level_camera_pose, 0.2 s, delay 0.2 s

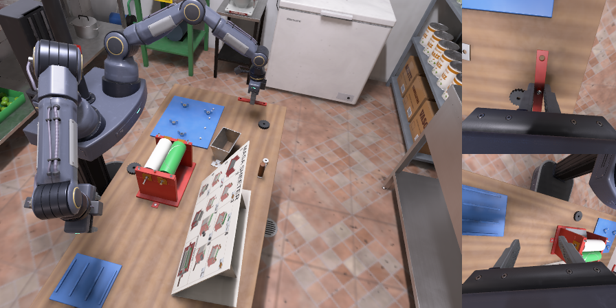R -306 727 428, -3 91 42, -7 -42 90, 72. L 172 851 1129, 0 100 0, 23 0 97, 17. Base. Camera 933, 6 73 68, 100 -8 0
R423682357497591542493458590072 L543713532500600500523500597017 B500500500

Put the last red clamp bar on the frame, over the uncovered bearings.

R424682357497591542493458590072 L532705523500600500523500597000
